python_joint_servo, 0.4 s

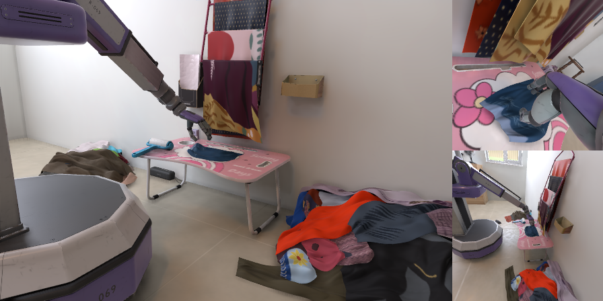R joints -9 56 213 -57 -54 105, 697 -29 319, 7 -14 -99, 46 -87 16, 49, tips 13 32 122, 21 98 121, 4 96 124, -12 96 120, -28 96 101. Torso joints 388. Camera -378 -853 622, 82 52 -26, 54 -84 3
arm.servo_j([-0.154, 0.978, 0.213, -0.989, -0.950, 1.834])
arm.gripper.move(0.049)
arm.move_thumb(0.013, 0.032, 0.122)
arm.move_index(0.021, 0.098, 0.121)
arm.move_middle(0.004, 0.096, 0.124)
arm.move_ring(-0.012, 0.096, 0.120)
arm.move_little(-0.028, 0.096, 0.101)
torso.move(0.388)

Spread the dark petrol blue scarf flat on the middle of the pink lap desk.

arm.servo_j([-0.144, 0.981, 0.215, -0.993, -0.944, 1.827])
arm.gripper.move(0.050)
arm.move_thumb(0.013, 0.032, 0.121)
arm.move_middle(0.004, 0.098, 0.123)
arm.move_ring(-0.013, 0.099, 0.119)
arm.move_little(-0.028, 0.098, 0.101)
